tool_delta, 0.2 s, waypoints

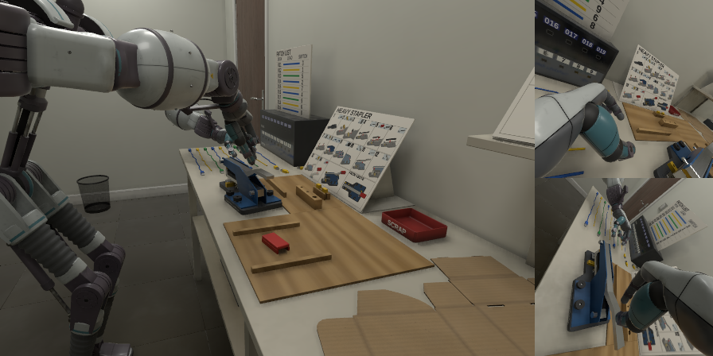R -45 221 924, 36 93 -1, 12 -3 99, 9, tips 21 37 153, 23 79 155, 9 55 93. L -96 301 1308, 28 45 -85, -95 0 -31, 34, tips 21 -20 153, 21 -95 154, 9 -55 93. Camera 385, 0 30 96, 100 0 0

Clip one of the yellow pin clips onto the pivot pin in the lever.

R481512496507505516501t500500500i500500500m500500500 L500500500500500500501t500500500i499500500m500500500
